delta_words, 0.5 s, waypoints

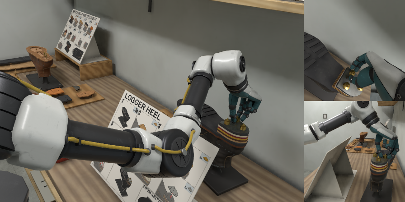R 289 421 764, 0 100 -1, 81 0 59, 17, tips 14 31 124, 24 62 125, 6 62 125, -10 41 57, -22 42 51. Base. Camera 658, 2 44 90, 100 -4 0

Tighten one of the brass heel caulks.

R up 1 near 1 ccw 49 open 2t501499500i500501500m500502500r500499506l500499503 B500500500
